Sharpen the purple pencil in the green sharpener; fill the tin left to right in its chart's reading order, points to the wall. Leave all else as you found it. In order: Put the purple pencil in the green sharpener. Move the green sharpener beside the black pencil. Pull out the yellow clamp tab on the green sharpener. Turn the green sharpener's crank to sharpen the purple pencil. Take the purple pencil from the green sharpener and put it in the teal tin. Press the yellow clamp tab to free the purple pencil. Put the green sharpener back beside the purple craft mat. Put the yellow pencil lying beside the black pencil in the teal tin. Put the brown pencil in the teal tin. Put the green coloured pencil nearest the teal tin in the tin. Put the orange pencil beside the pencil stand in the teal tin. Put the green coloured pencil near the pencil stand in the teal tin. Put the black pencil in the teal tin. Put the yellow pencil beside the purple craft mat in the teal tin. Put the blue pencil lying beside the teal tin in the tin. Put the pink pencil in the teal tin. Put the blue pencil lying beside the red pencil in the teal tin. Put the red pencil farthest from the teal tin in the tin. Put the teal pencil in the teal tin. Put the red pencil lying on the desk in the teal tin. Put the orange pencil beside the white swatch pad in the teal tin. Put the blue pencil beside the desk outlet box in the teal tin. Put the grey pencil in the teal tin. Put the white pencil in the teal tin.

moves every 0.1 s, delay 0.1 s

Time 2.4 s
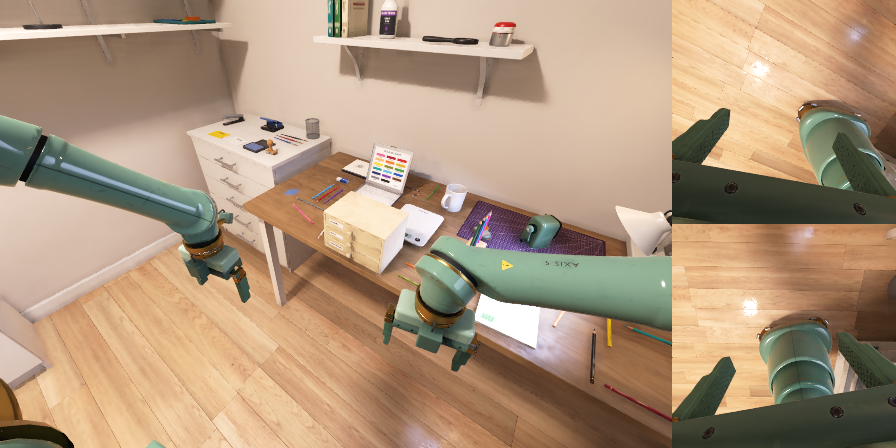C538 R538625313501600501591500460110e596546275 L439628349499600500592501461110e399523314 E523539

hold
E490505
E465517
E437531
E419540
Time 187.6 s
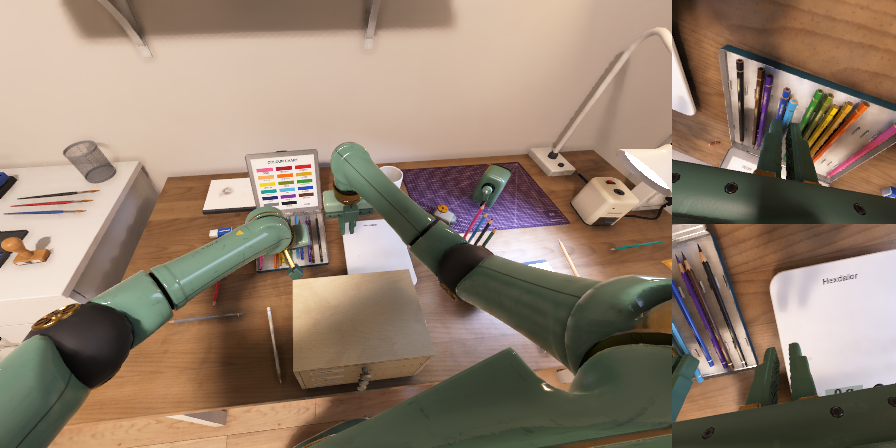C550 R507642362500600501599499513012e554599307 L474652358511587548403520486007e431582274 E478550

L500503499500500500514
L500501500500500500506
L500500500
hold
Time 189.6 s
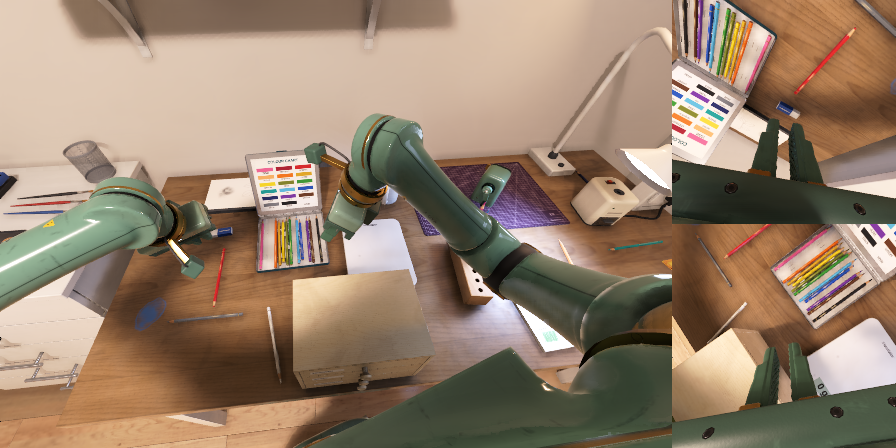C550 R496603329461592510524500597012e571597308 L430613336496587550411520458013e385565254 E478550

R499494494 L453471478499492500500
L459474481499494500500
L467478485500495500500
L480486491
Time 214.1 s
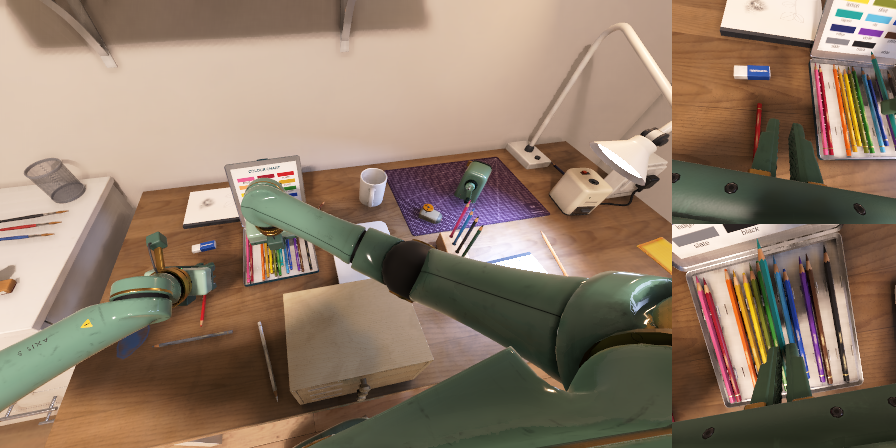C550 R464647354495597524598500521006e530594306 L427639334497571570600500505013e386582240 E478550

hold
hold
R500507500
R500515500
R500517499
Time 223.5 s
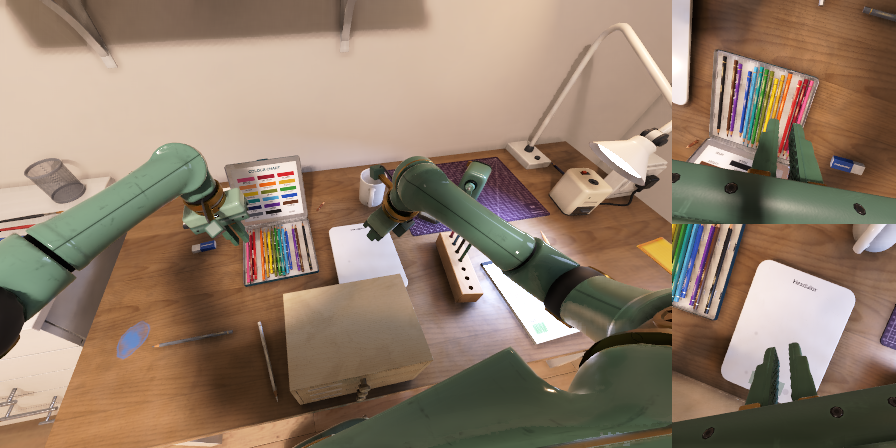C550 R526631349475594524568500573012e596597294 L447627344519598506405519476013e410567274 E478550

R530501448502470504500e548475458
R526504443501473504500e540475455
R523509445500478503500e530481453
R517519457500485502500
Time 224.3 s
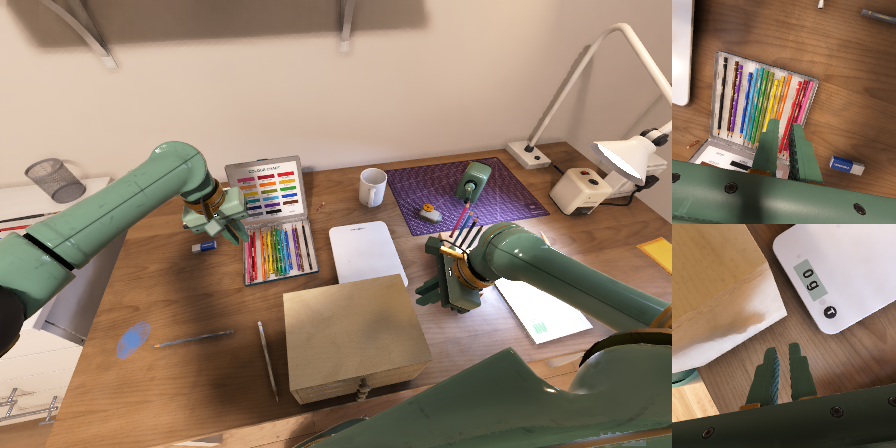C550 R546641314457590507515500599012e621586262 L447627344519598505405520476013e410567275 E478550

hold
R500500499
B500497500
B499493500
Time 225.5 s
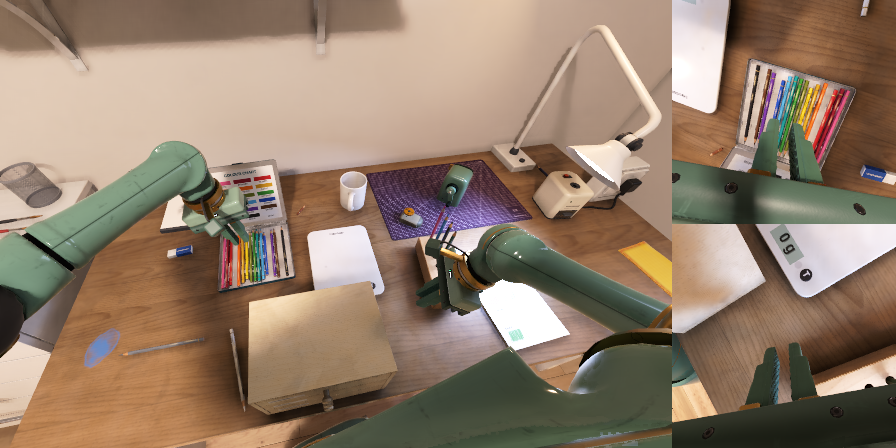C550 R546641314458590506515500599012e619586261 L447627344519598505405520476013e408567274 E478550

B495463499
B495460499
B495457499
B495456499
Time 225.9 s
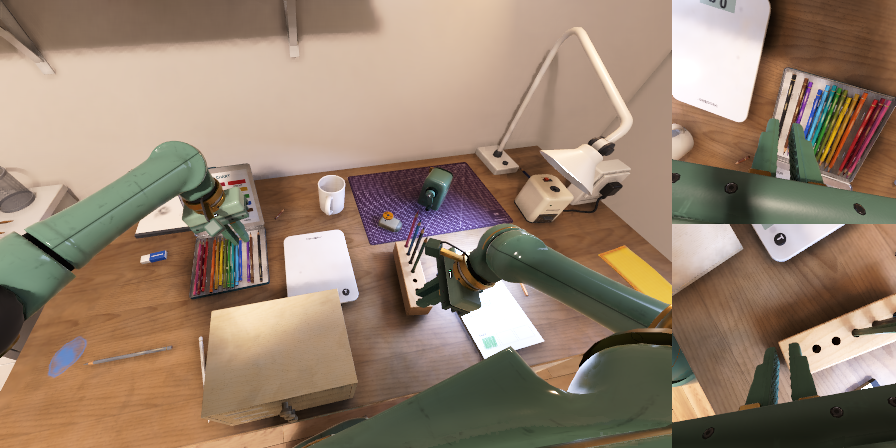C550 R546641314458590507515500599012e619586261 L447627344519598505405520476013e408567274 E478550

B494454499
B494452499
B494451499
B493449499
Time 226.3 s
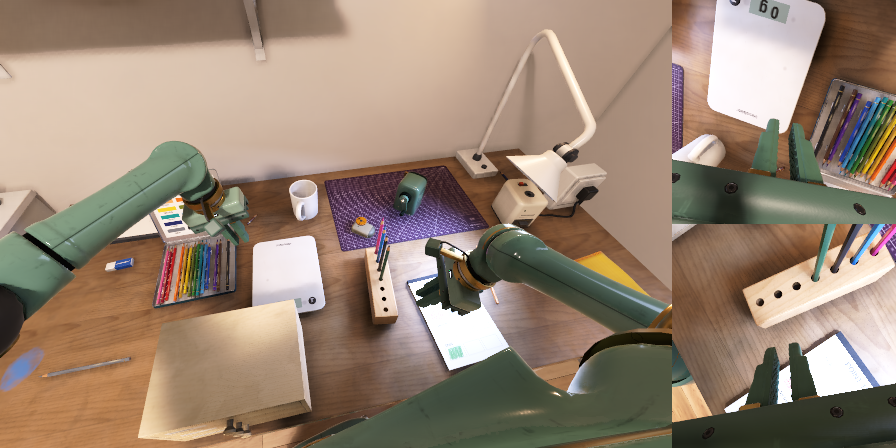C550 R546641314458590507515500599012e618586261 L447627344519598505405520476013e407567274 E478550

B493448499
B493447499
B493447499
B494447499
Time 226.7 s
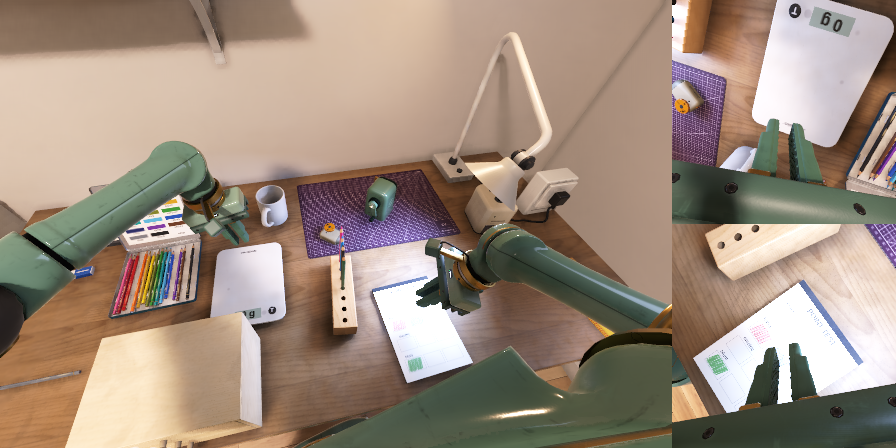C550 R546641314458590506515500599012e618586261 L447627344519598505405520476013e407567274 E478550

B494447499
B493447499
B493447499
B493448499
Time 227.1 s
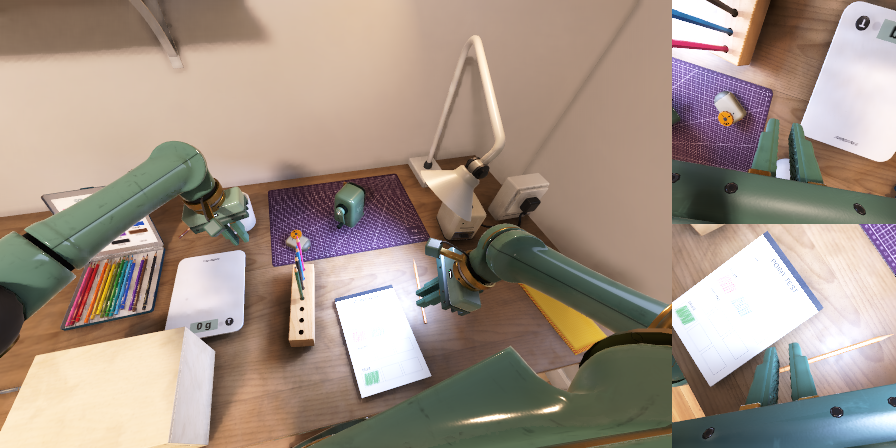C550 R546641314458590506515500599012e618586261 L447627344519598505405520476013e407567274 E478550

B493450499
B494451499
B494453499
B494454499
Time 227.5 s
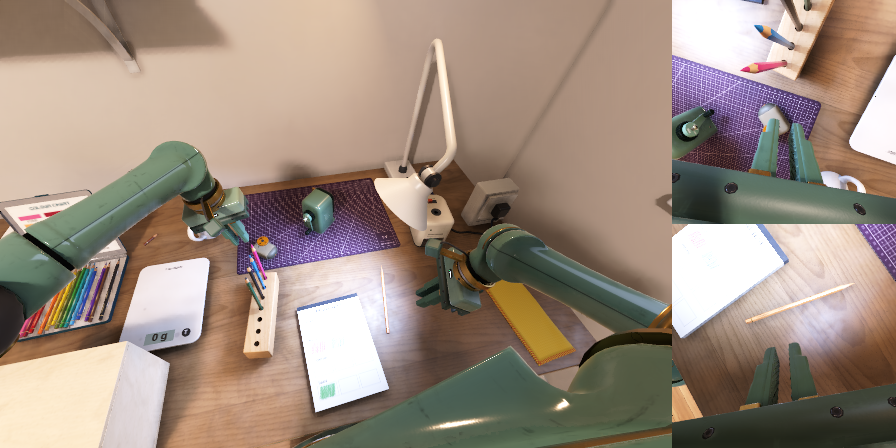C550 R546641314457590506515500599012e618586261 L447627344519598505405520476013e408567274 E478550

B495456499
B495459499
B495461499
B495463499
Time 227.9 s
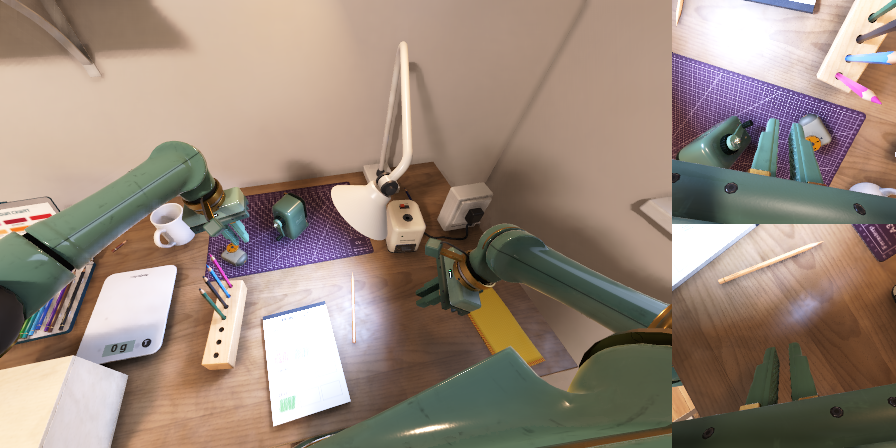C550 R546641314457590506515500599012e619586261 L447627344519598505405519476013e408567274 E478550

B496467499
B496470499
B496473500
B497476500
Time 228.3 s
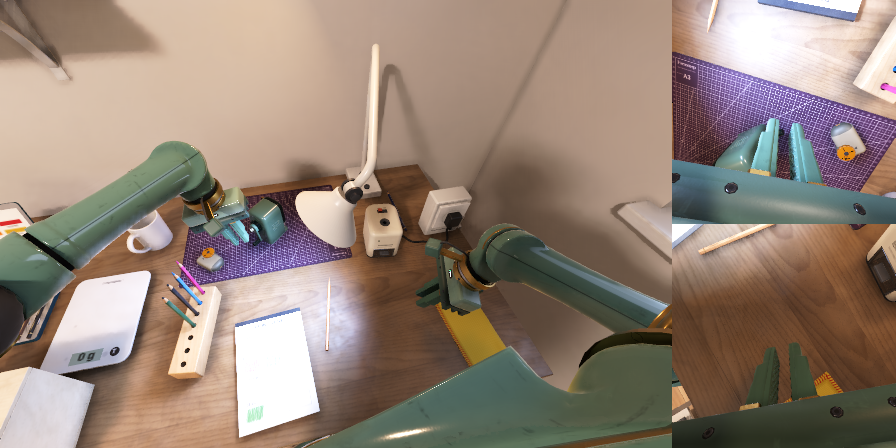C550 R546641314457590506515500599012e619586261 L447627344519598505405519476013e409567274 E478550

B498479499
B498483499
B498487500
B499490500
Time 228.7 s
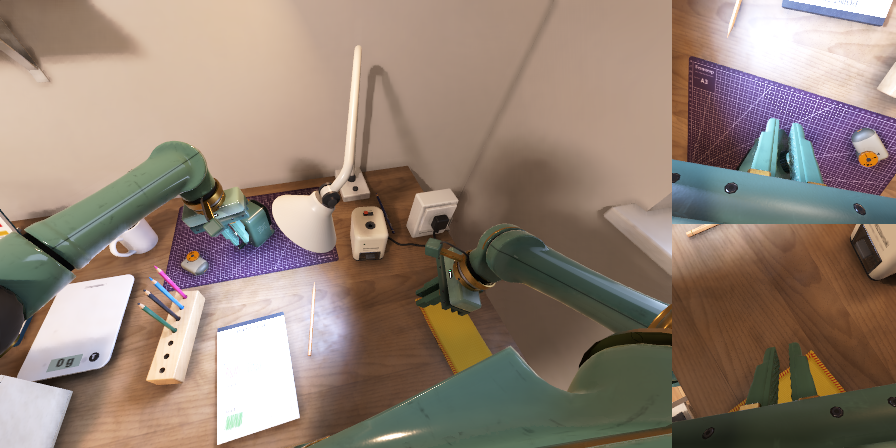C550 R546641314457590506515500599012e620586261 L447627344519598505405519476013e409567274 E478550

B499494500
hold
hold
hold
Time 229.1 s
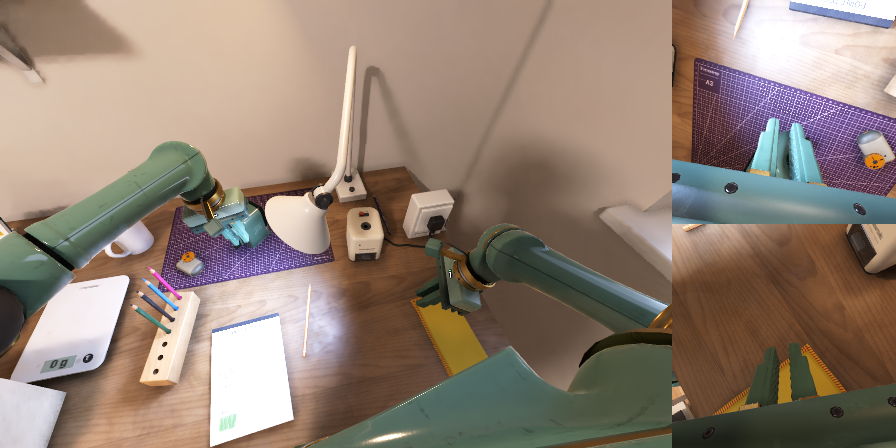C550 R546641314457590506515500599012e621586261 L447627344519598505405519476013e410567274 E478550

hold
hold
L501504489499491500500
L503508478498480501500
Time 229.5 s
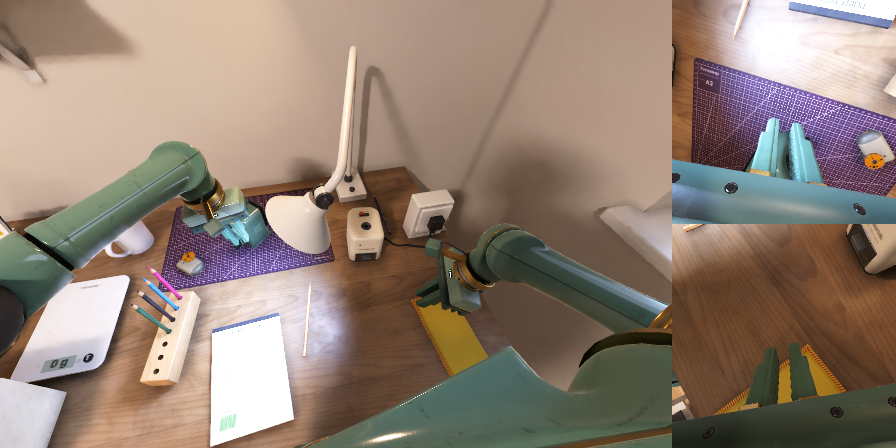C550 R546641314457590506515500599012e621586261 L447627343519598505405519474013e410567274 E478550

L503511472497472501500
L504511471496465500514
L505511471495461499500
L506510473495460499500
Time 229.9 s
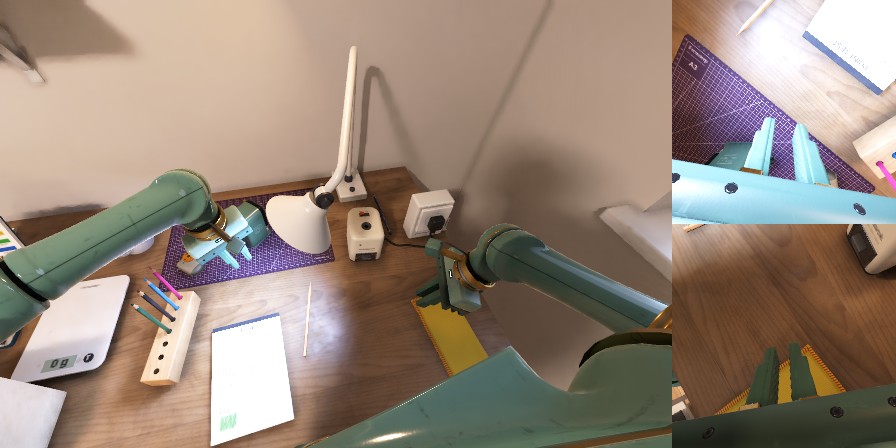C550 R546641314457590506515500599012e621586261 L449632331515599509427517434027e402570268 E478550

L507509474495460499500
L509509476496460498500
L510508477496460497500
L511507479496459497500
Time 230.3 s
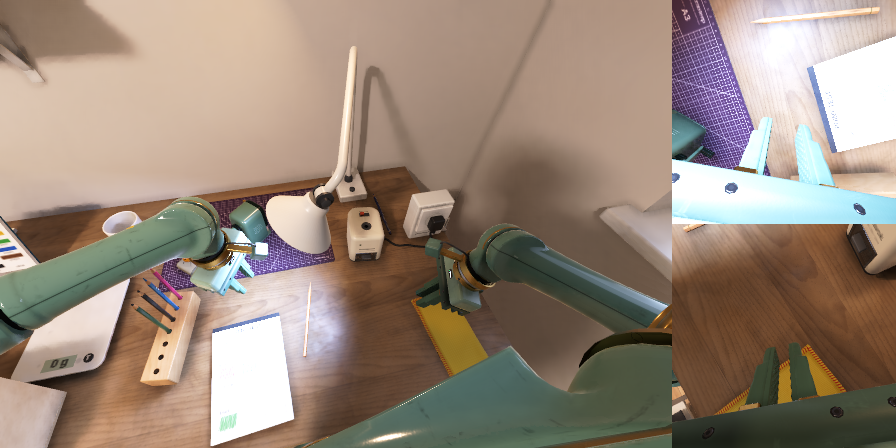C550 R546641314457590506515500599012e621586261 L453636320511599511479513403027e397571264 E478550

L513507481497459496500
L515507483498459496500
L518505485498459496500
L521504487499459495500
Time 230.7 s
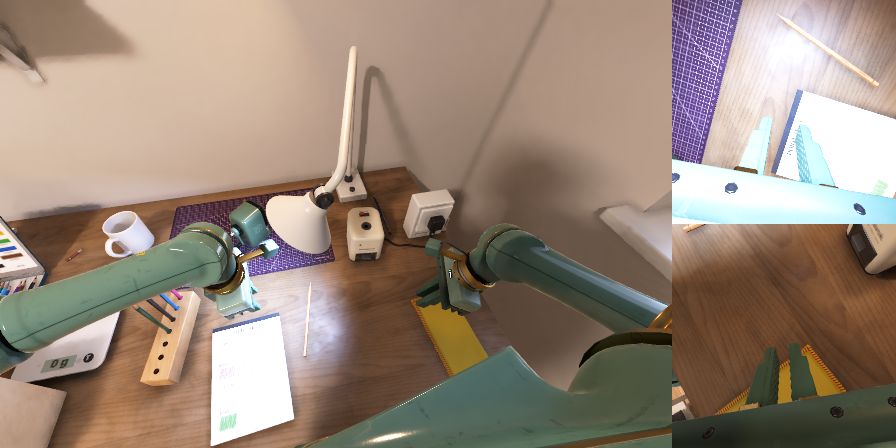C550 R546641314458590506515500599012e621586261 L459639312509599514540509409027e397574261 E478550

L523503490500460495500
L525502493500460495500
L527501495501460496500
L529501496502460496500
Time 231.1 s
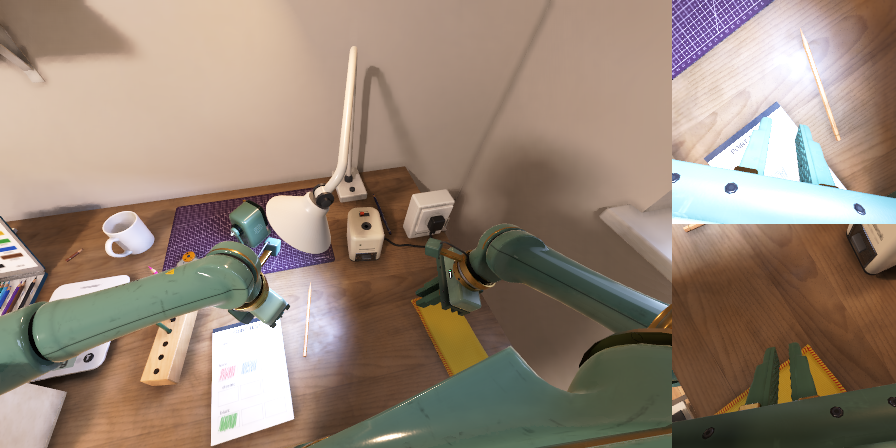C550 R546641314458590506515500599012e621586261 L470640308507598519586504449027e401578263 E478550

L529504497502465497500
L527507498502472498500
L520514498502482498500
L513519497501491499500
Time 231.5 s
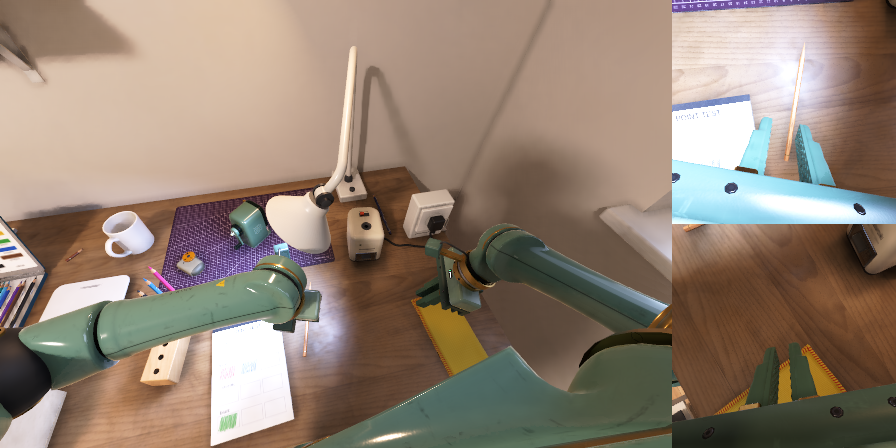C550 R546641314458590506515500599012e621586261 L482643308500597523600501494027e413582268 E478550

L506513498
hold
hold
hold
L501510499
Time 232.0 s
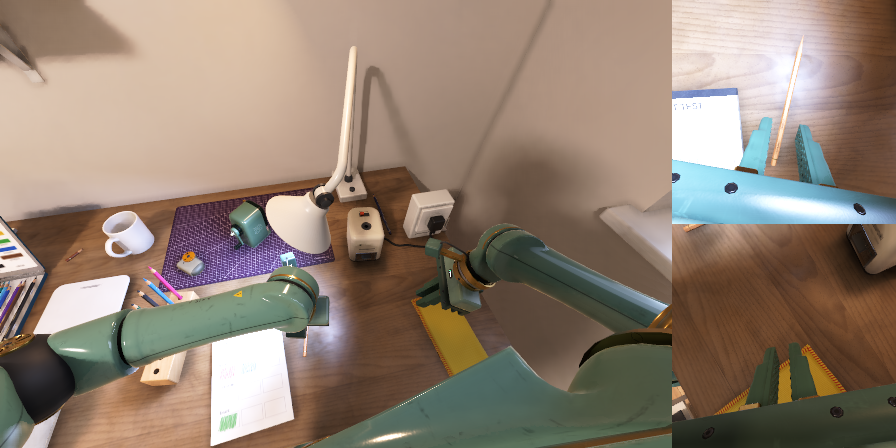C550 R546641314458590506515500599012e621586261 L485647307499597524600501499027e417586267 E478550

L501521499
L501524498
L501520498
L501512500
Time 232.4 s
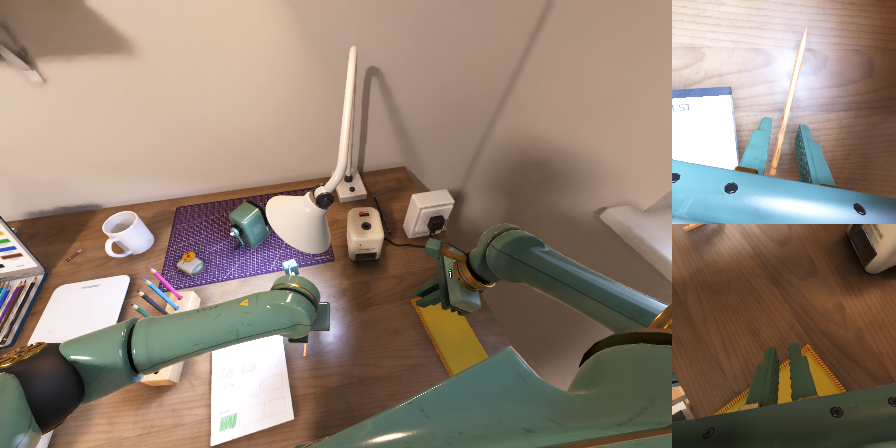C550 R546641314458590506515500599012e621586261 L485655307499597523600501499027e419589265 E478550

L501506500
hold
hold
L500499500500500500474
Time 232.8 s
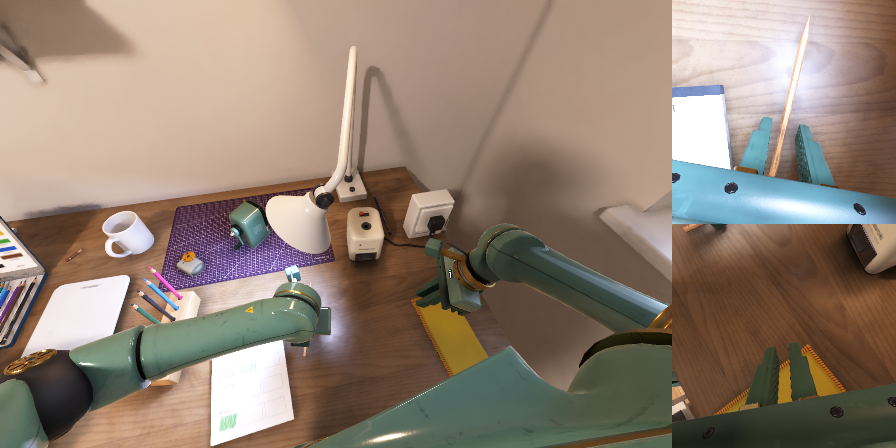C550 R546641314458590506515500599012e621586261 L485659307499597524600501499027e420591264 E478550

hold
hold
hold
hold
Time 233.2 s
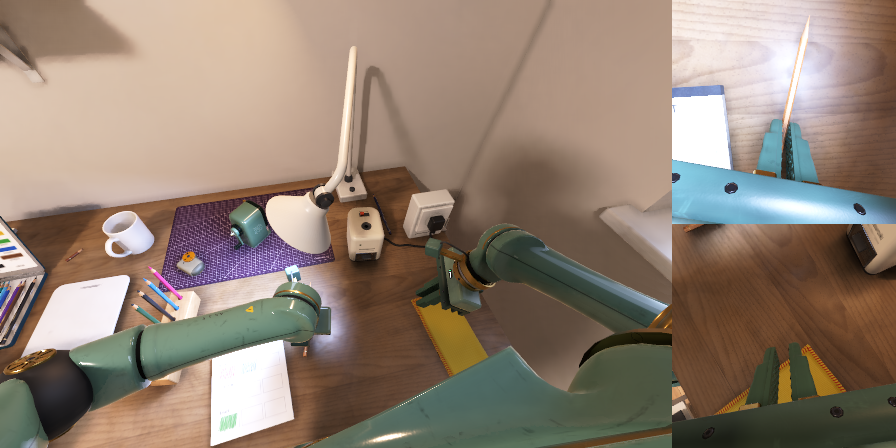C550 R546641314458590506515500599012e621586261 L485658307499597524600501499007e420591264 E478550

hold
R500480500
R500460503
R498452516e511472531
R495453531500500500514e505472544
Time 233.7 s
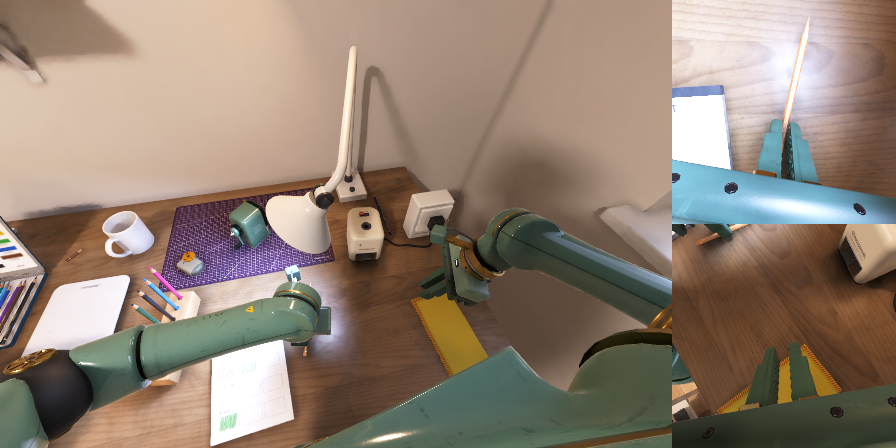C550 R546630316458590507515500599012e624581265 L485658307499597524600501499007e420591264 E478550

R492463544e497476551
R491476552e486492547
R491486560e474512542
R490493564e465522540
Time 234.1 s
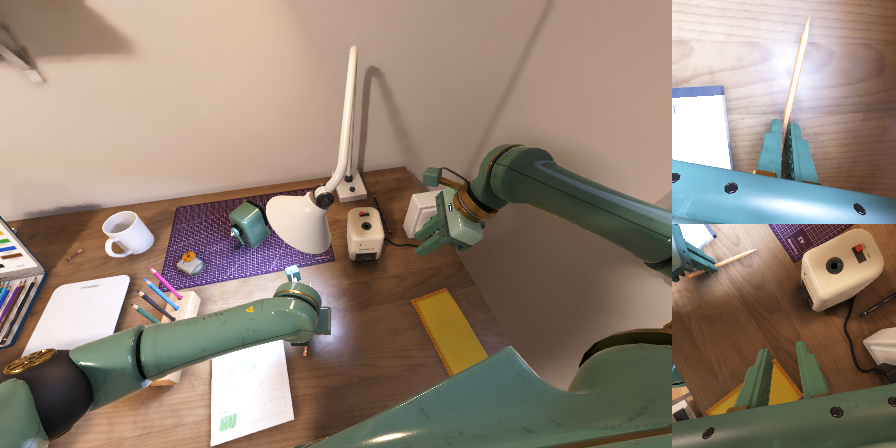C550 R543616336458591507515500599026e622572285 L485658307499597524600501499007e420591264 E478550

R490497561500507500500e464519536
R490499557500516498500e466512531
R491501554500525496500e466509529
R492502555499532495500e463507529
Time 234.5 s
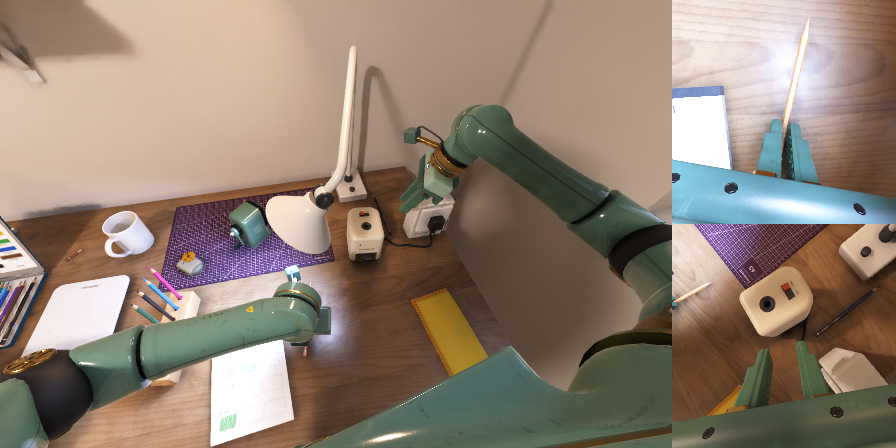C550 R539615362461591512530501595026e607579301 L485658307499597524600501499007e420591264 E478550

R493508554498536495500e460506527
R494515552498538495500e455508523
R495526545497538495500e453509519
R497535538496537496500
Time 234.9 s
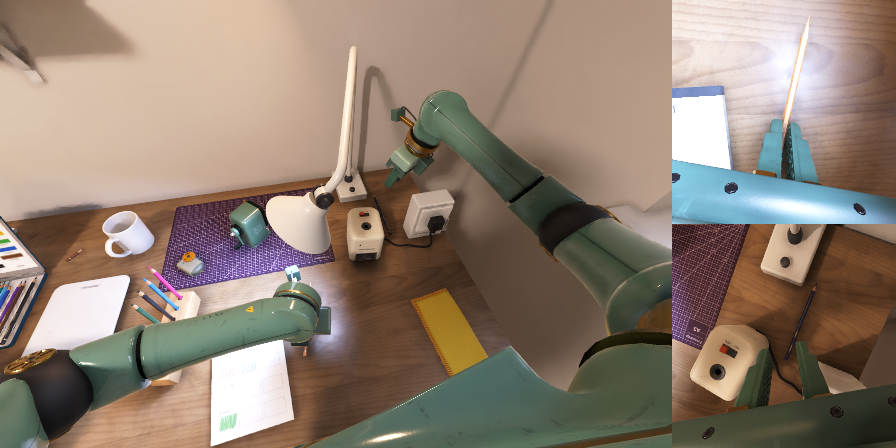C550 R536620385478595524575501566026e590582313 L485659307499597524600501499007e420591264 E478550

R498543528497534497500
R499549518498529497500
R500547508499519498500
R500540502500510499500
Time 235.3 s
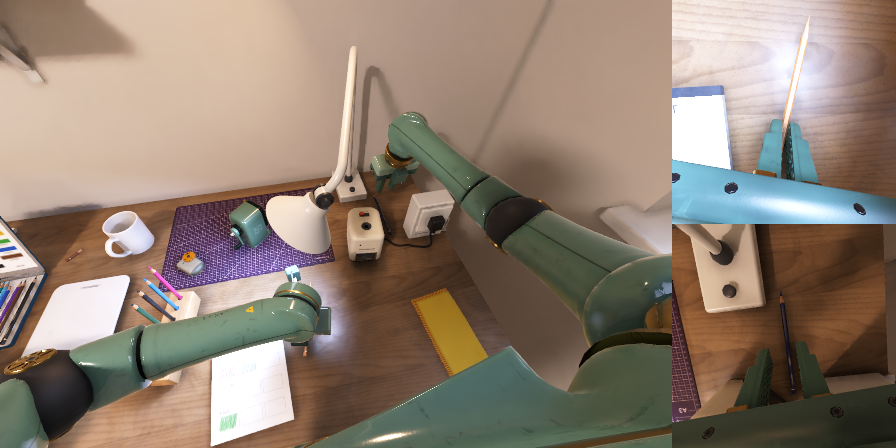C550 R535639397493597524597500525026e572584319 L485659307499597524600501499007e420591264 E478550

R500525499
R500510499
R500503499
R499501499500500500500
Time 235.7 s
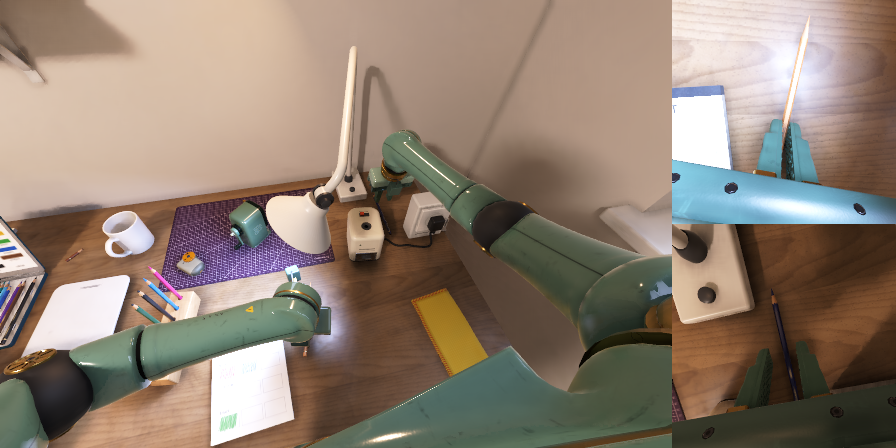C550 R535647397495597525598500520026e567586318 L485658307500597524600501499007e420591264 E478550

hold
R500500499
R499509499
R498520499
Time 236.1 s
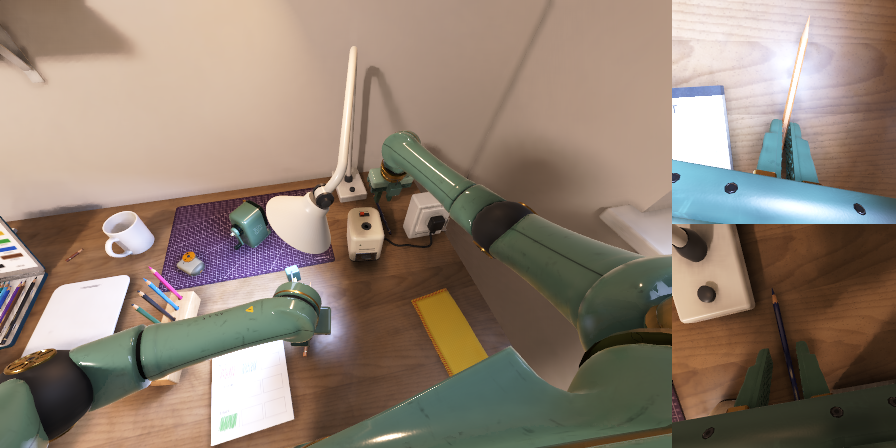C550 R535648397495597525598500520026e567586318 L485659307500597524600501499007e420591264 E478550

R498523499
R499521499
R500513499
R499506499
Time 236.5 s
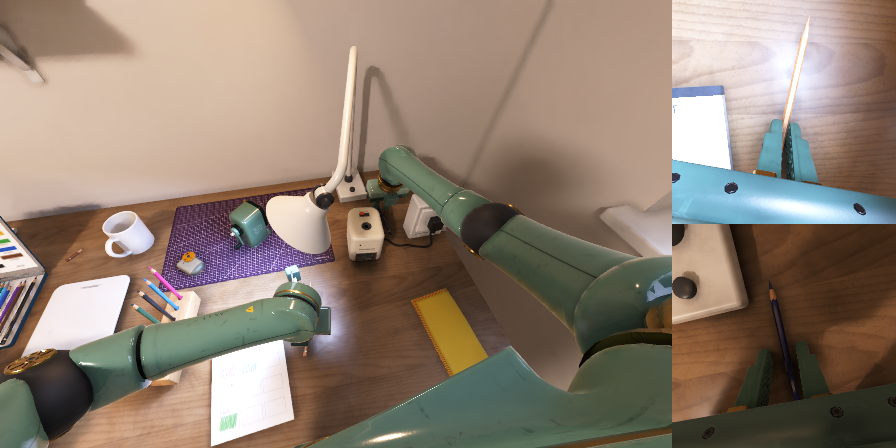C550 R534658397495597524598500520026e563587318 L485659307499597524600501499007e420591264 E478550

R500501499
hold
hold
R500500499500500500474
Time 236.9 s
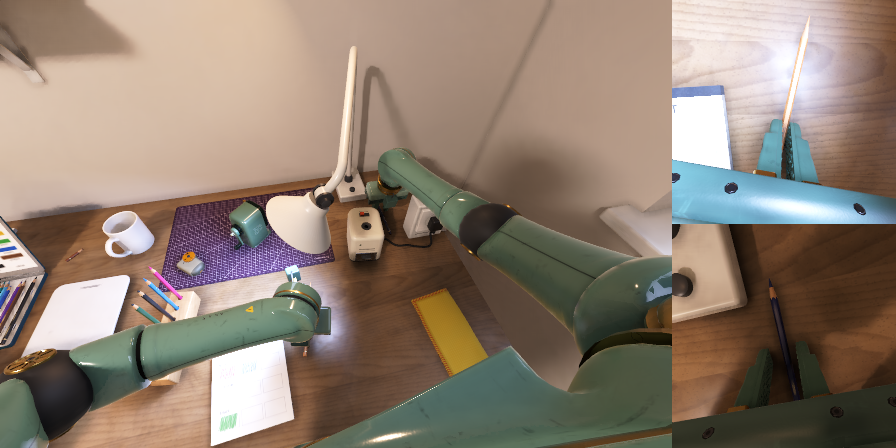C550 R534659397495597525598500520026e562587318 L485659307500597524600501499007e420591264 E478550

hold
hold
hold
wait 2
R500479500 L499483498500499499500
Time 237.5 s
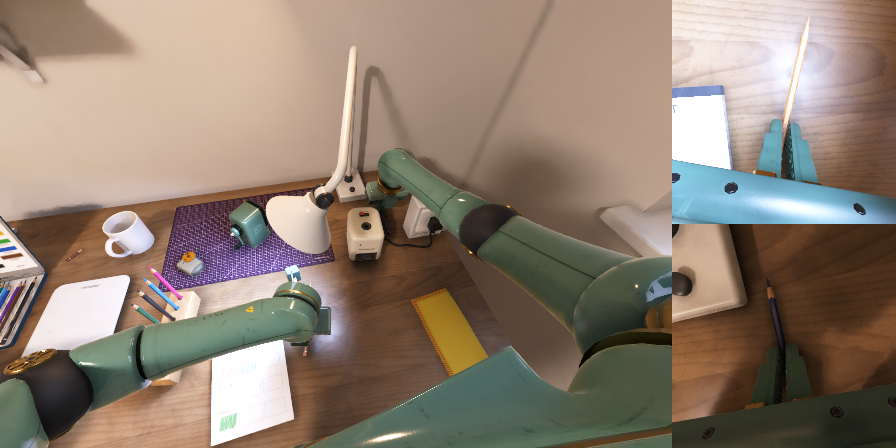C550 R534659397495597525598500520006e562587318 L485659307499597524600501499007e420591264 E478550

R500458499 L495467497500498499500
R500445499 L481463493500496498500
R499439500 L466466490500493497500
R501437498 L454473490500491496500
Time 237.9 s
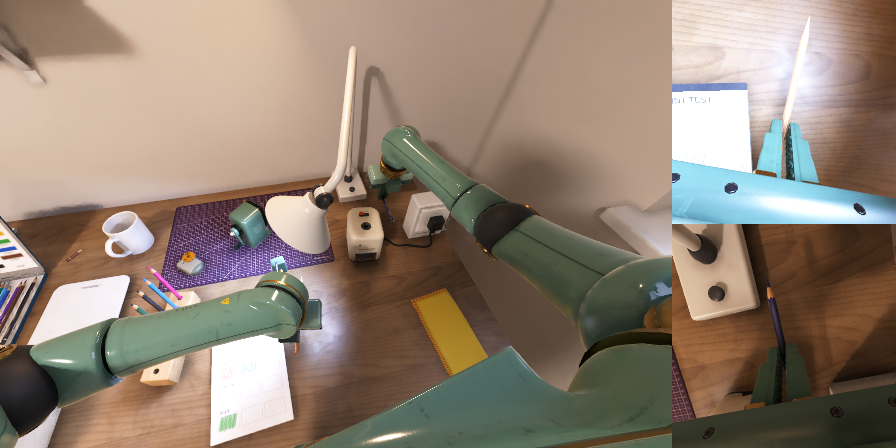C550 R534641397495597525598500520006e568586318 L480646305501597524600498504007e413587264 E478550

R505438494e516484507 L451477494500489496500
R512442485 L460469506500488496500
R520447475 L471458518500488495500
R528460465 L480453525501488495500
